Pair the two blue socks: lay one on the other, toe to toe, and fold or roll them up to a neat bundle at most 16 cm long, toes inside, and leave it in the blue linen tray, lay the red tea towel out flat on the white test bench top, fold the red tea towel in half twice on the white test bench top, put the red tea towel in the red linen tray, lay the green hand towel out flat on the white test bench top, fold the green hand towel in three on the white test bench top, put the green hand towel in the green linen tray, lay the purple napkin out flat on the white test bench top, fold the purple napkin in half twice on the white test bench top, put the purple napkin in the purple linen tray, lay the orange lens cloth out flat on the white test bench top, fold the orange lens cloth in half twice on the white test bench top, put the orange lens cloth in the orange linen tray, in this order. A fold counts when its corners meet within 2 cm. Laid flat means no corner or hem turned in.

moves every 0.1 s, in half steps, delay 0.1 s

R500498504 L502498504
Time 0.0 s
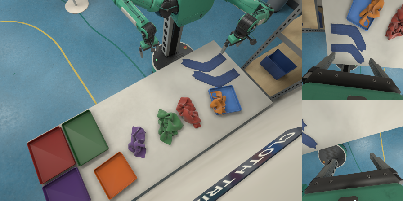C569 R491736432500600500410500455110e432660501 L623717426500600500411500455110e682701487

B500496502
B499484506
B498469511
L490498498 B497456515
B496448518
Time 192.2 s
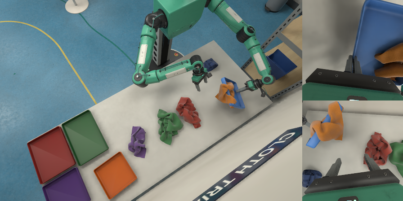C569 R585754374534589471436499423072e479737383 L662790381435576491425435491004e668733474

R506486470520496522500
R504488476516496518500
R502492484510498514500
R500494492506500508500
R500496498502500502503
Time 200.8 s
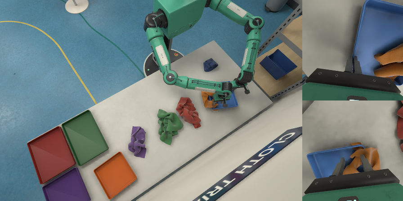C569 R622793358508599489401506488050e529747391 L658799389502600499401501488004e674718478

R500516502 L498502502
R498516502 L498504502
R498516502 L498504502
R498516502 L500502502
R498512500 L500502500500500498500
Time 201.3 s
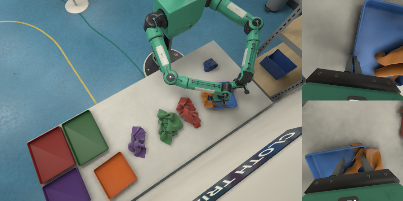C569 R623798358508599488401506488050e529749392 L658800389500600499401500488004e674719478

R498504500
hold
L500500502
hold
hold
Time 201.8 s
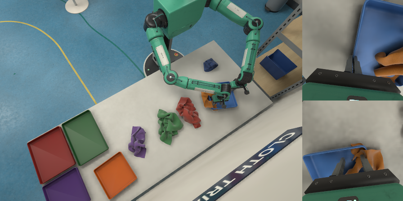C569 R623799358508599488401506488050e529749392 L658800389500600500401500488004e674719478

hold
hold
R498500500
R498502500
hold
R498502502
hold
hold
R498504500
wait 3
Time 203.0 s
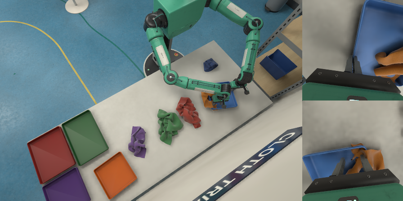C569 R623800358508599488401506488050e530749392 L658800389500600500401500488004e674719477

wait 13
R498502502498500500491
R500502502
R500502500500500498484
R502500502
R504500502500500498490
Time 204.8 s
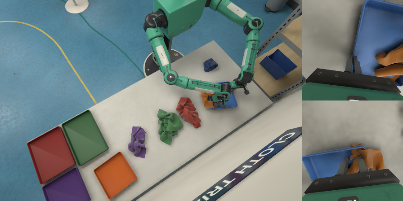C569 R623800358508599488401506488030e530749392 L658800389500600500401500487004e674719478

hold
R504502504500500500490
R504502504
R504502502500498498495
R502502502500498498495
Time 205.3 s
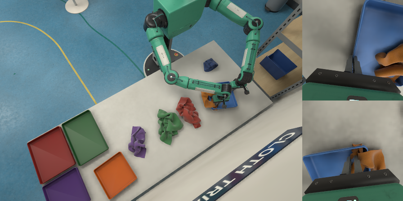C569 R624800358507599488401506488002e531749392 L658800389500600500401500487004e674719478

R502500502
R502502502
hold
hold
hold
R500502502
hold
hold
R500504502
hold
R500502502
hold
hold
hold
R500504502
hold
R500502502
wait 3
R500504502
hold
R500502502
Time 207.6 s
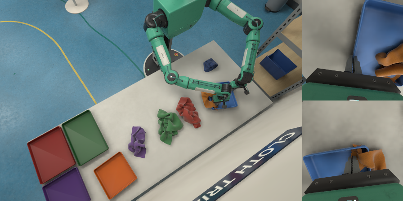C569 R624800358508599488401506487002e531749393 L658800389500600500401500487004e674719477

hold
hold
R500504502
hold
hold
R500502502
hold
hold
hold
R500504502
hold
hold
R500502502
hold
hold
hold
R500504502
hold
hold
R498502502
hold
R500504502
hold
hold
hold
hold
R500502502
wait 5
R498498502
hold
hold
hold
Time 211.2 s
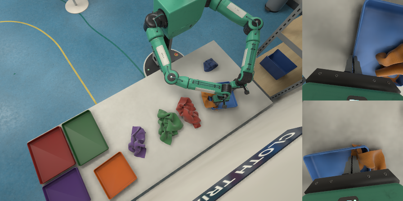C569 R624800358508599488401507487002e531750393 L658800389500600500401500487004e674719478

R498498502
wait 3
R500498502500500500506
hold
hold
R498500500500500500495
hold
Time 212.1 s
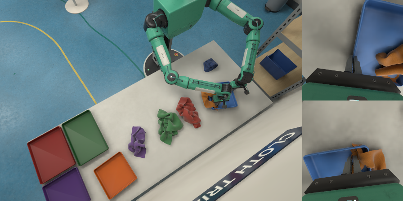C569 R624800358508599488401506487006e531749393 L658800389500600500401500487004e674719478

hold
hold
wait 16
R498496502
R498494502 L498498500
R498486500 L498496500
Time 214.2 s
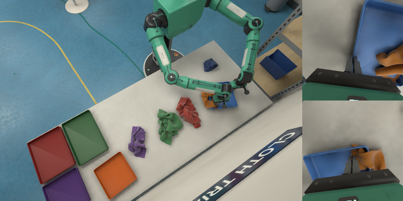C569 R624800358508599488401506487002e531749392 L658800389500600500401500487004e674719478

R498478500 L498494500
R496474500 L500492502
R494474500 L498490502
R496472500 L498492504
R496472500 L500494504
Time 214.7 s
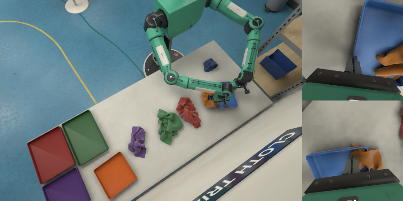C569 R623795357508599488401506487002e530748392 L657799389499600497401499488004e675719479

R496470500 L502496504
R496470500 L502498504
R496468502 L500500506
R496474502 L500500506
hold
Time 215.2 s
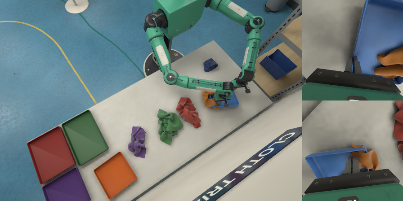C569 R623789357508599488401506487002e529745390 L657797389498600496401498488004e676718479

hold
hold
hold
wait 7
R496490502
R492486502
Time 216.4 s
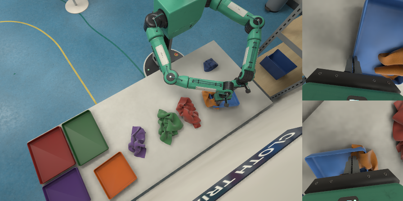C569 R622789357508599488401506487002e529745390 L657797389499600497401498488004e676718479

R490484500
R490484500
R490484500 L500504504
R490484500
R490484500
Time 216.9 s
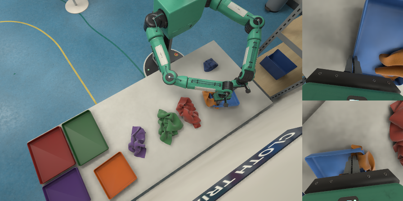C569 R620787356508599488401506487002e527745389 L657797388498600496401498488004e675718479

R490484500
R490484500
R490486500
R490486498
R490484498
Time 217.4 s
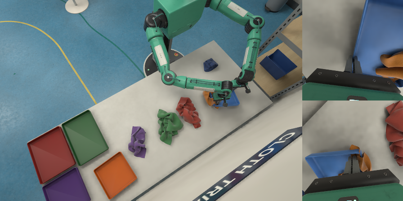C569 R619785356508599488401506487002e525744389 L657797388498600496401498489005e675718479

R490484500
R490484500
R490486500
R488484498
R500494502 L500496502498500502500
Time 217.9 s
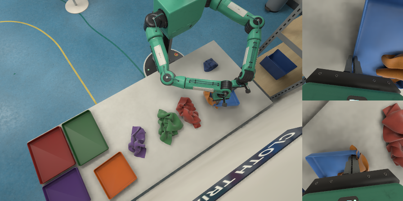C569 R617783355508599488401507487002e523744388 L656797388498600496401497489005e675718479

R502498502
hold
hold
hold
hold
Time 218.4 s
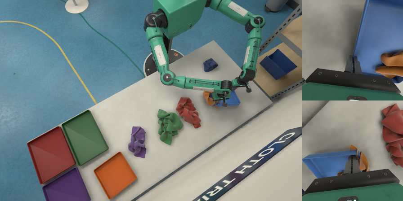C569 R617783355508599488401506487002e524744388 L657796388495600494401494490004e677718481

hold
R500494502
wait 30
R500500502
R502506504 L500506504506498494500
R504514504 L500506504506498494500
R506518504 L500508504506498494500
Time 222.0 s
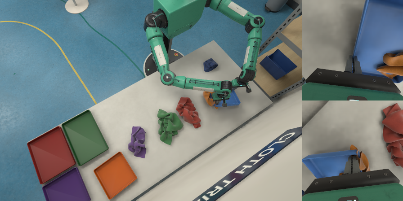C569 R617784355508599488401506487002e525745388 L657796388496600495401495489004e676718480

R508520504 L500508502
R508520504 L502510502504498496500
R508522504 L502510502
R508522504 L502510502500500498500
R508522504 L504510502498500498500
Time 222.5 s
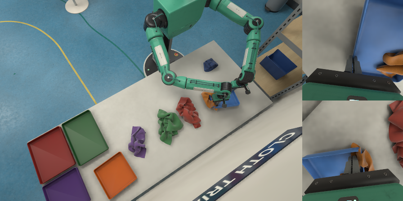C569 R620790356508599488401506487002e527747390 L657797388500600501401500488004e673718477

R508522504 L504512504498500496500
R508522502 L504512504498500496500
R506522502 L504510502498500496500
R504518504 L502506500498500496500
R504512504 L502504500
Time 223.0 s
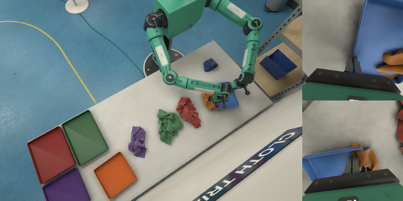C569 R622797356508599488401506487002e529749392 L658799389500600503401500486004e672719476

hold
R500500502 L500500502496502496500
hold
hold
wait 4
R498494502 L498496502498500502500
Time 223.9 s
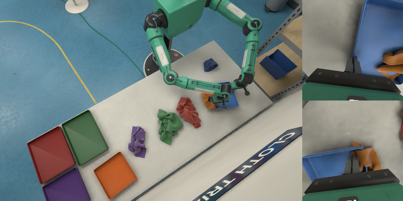C569 R622798356508599488401506487002e529750392 L658799389500600504401501487004e672719476

hold
hold
hold
R500496502500500500522 L500496502498500500520
R500502502 L500498502500500498500
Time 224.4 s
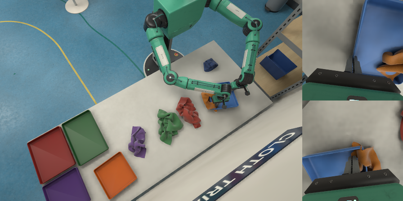C569 R622797356508599488401506487015e529749392 L658799389500600504401500486005e672720476

R498502502
hold
hold
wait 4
R498488500500500500504 L498496500498500496500
R496474500500500500512 L498492498498502494500
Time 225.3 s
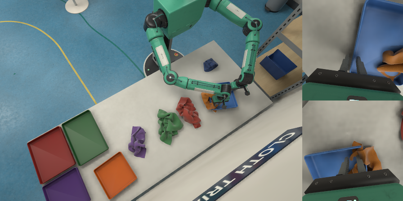C569 R622798356508599488401506487024e529749392 L658800389501600504401501487024e672719476

R494456500 L498484498498502496500
R492442502500500500505 L498478500498500498503
R490442504500496500500 L498476500
R486454506500490500500 L498476500500500500495
R480470508502480502500 L498476500
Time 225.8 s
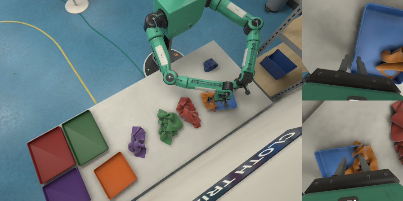C569 R621786357508599488401506485041e527745390 L658795388503600502401504487027e672717476

R476482512502472504504 L498476500500500500494
R474488516502470504500 L498478500500500500504
R472490514502470504500 L496480500500500500490
R474490514502470504500 L494484500500500502500
R474490514502470504504e480490492 L492486500498500506500
